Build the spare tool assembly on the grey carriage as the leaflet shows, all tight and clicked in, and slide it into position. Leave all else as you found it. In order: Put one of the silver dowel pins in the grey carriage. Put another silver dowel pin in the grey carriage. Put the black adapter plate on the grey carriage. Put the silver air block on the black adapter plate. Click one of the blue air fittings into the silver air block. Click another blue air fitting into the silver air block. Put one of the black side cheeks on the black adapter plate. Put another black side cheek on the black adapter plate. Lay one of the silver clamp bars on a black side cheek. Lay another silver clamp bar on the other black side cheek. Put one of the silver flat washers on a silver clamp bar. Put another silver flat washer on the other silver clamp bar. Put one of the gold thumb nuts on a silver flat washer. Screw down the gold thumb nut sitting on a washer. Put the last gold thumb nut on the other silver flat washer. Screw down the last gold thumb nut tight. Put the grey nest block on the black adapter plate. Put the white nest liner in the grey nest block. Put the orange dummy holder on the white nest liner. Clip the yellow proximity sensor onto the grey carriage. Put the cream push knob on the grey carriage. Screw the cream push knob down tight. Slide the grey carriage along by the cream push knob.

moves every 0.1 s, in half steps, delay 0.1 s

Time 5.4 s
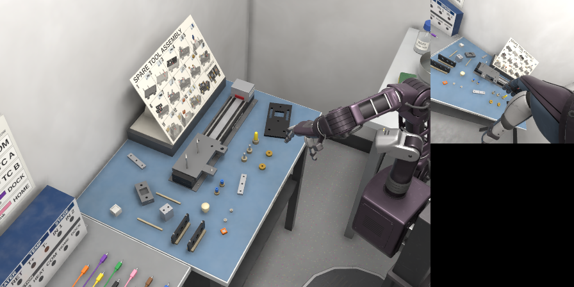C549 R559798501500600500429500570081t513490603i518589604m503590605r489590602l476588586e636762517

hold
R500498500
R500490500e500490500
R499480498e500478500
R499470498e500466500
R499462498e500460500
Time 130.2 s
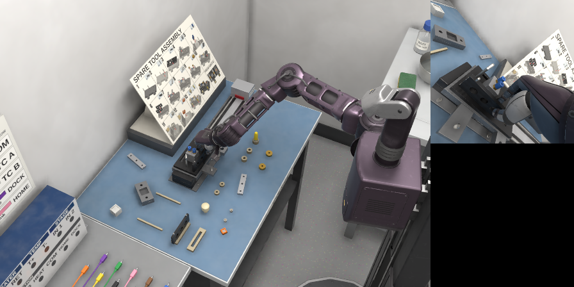C549 R486860553502598520415491552010t513524604i513554605m505538555r491535549l482533545e558784558

Rm500499504r500499504l500500502
Ri500499500m500500502r500499504l500500501
Rm500500502r500500504l500500501
Rr500500502
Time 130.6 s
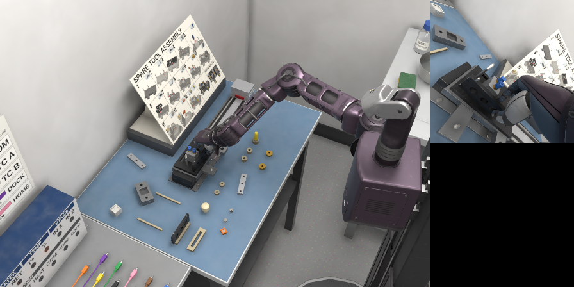C549 R486860553502598520415491552009t513524604i513555605m505537560r492534555l481533547e558784558

Rm500500502r500500501l501500501
R503494498m500500502l501500501
R503486498l500500501
R502468496l500500501
R498452491l500500501
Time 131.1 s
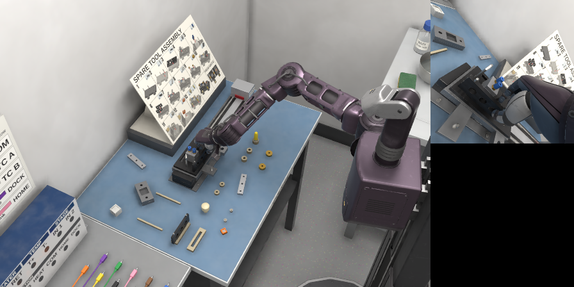C549 R486858553502598521415491551009t513524604i513555605m505537562r492534555l482533548e558782559

R490448463499498498500
R483458430498498497500l500500501e469476475
R475484399498498497500e450488453
R471512384499498496500
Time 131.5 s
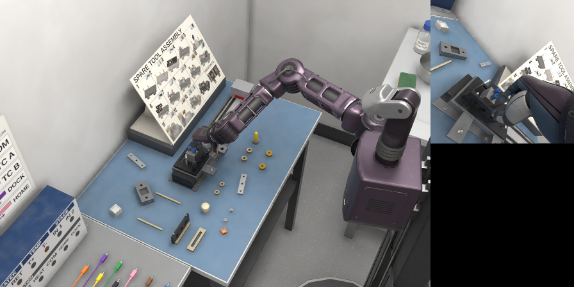C549 R483850542503598519414492551009t513524604i513555605m505537562r492534555l482533549e553778555

R469532378498496494500
R469538378496496495500
R472538381498498497500e450532415
R474536387498498497500e453530410
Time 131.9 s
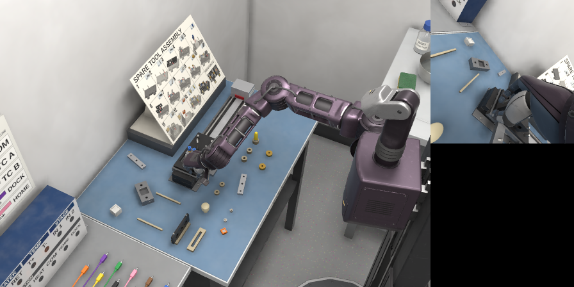C549 R476858515506598518413497549009t513524604i513555605m505537562r492534555l482533550e542784539

R477532395498496497500e460530413
R480532406
R480524420499498498500
R483522430499498498500
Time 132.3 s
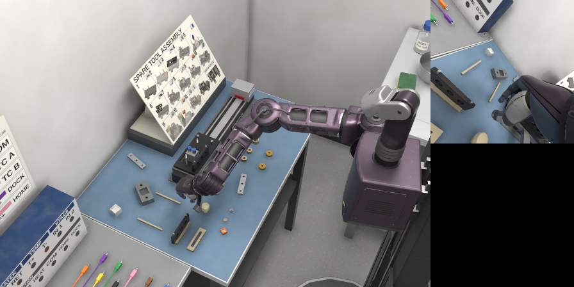C549 R472864499508598517412499548009t513524604i513555605m505537562r492534555l482533550e535791522

R487518442
R491514454500498500500
R495508474
hold
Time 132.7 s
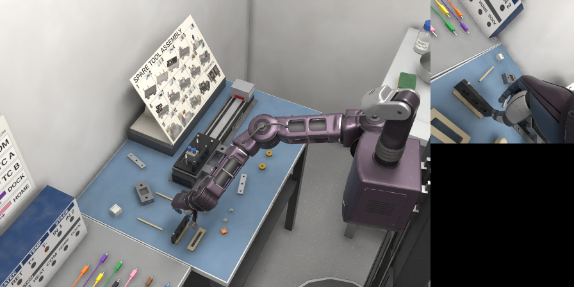C549 R470867490509598517412500547009t513524604i513555605m505537562r492534555l482533550e534795513

hold
hold
R502498499
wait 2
R500516500
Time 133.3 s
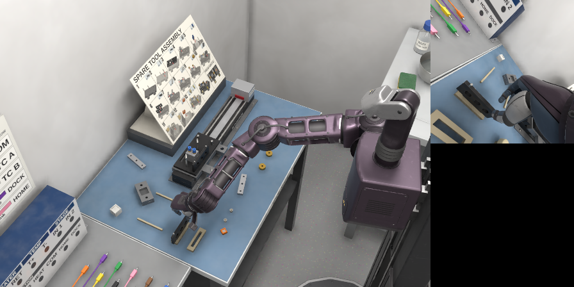C549 R470867490508598516412500547009t513524604i513555605m505537562r492534555l482533550e534795513

R501532502500498500500
R501536502
R500526500
R502518499
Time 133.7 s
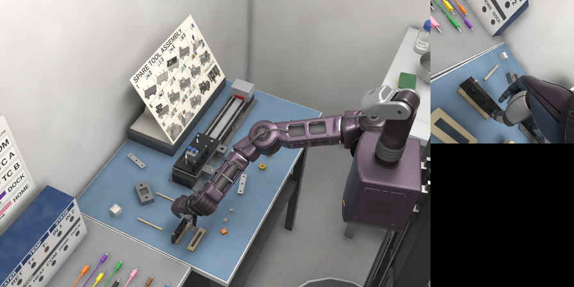C549 R469873490509598516411500546009t513524604i513555605m505537562r492534555l482533550e535799511

hold
R503504498
hold
hold
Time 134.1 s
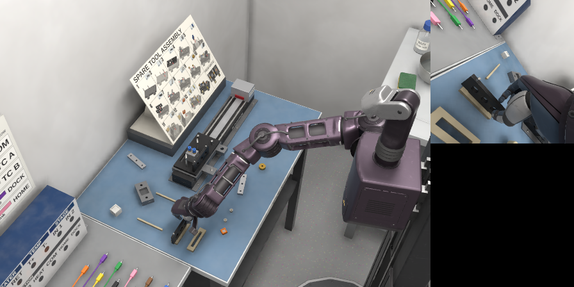C549 R470874490508598516411500546009t513524604i513555605m505537562r492534555l482533550e535800510

hold
Rt500504500i500496500
hold
Ri500496500
Rt499504500i500496500
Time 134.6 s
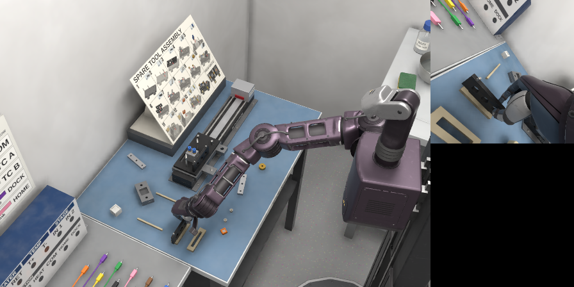C549 R470874490508598516411500546004t513528604i513551605m505537562r492534555l482533550e535800510

Ri500496500
Rt500503500i501495500
Rt500504500i501495500
Rt501504499i501496499
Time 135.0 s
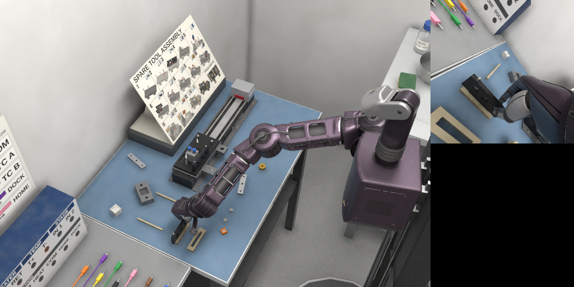C549 R470874490508598516411500546000t512530605i514548606m505537562r492534555l482533550e535800510

Rt501512496i502489495m500500498r500500498l501500499
Rt502519492i503482491m500500497l501500498
R502496499t502520491i503481490r500500497
R502492499i503480491m500500497l500500498e497488500
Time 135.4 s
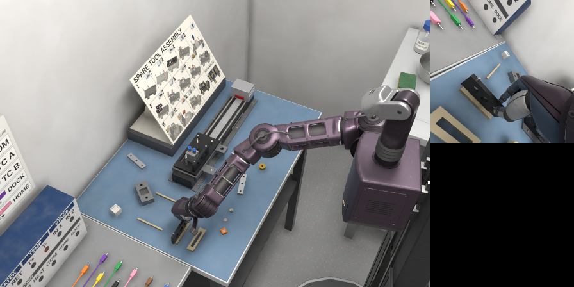C549 R470874490508598516411500546000t513532604i515547605m505537559r492534553l482533548e535800510

R500486497r500500498l500500498
R500478497m500500497r500500498
R502472499r500500498l501501498
R503470500
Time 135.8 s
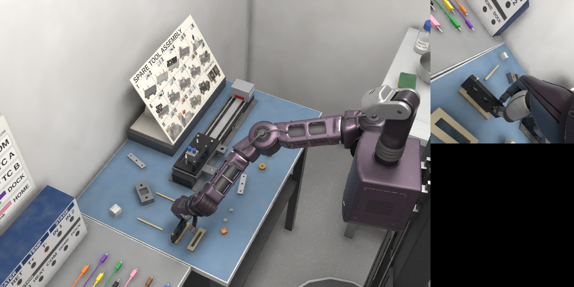C549 R470870490508598517411500546000t513532604i514547606m505537556r492533550l482534545e534797511

R503476498m500500498r500500498l500500498
R502484499
R500494497
Rt504518493i504479490m500500498r500501499l500501499
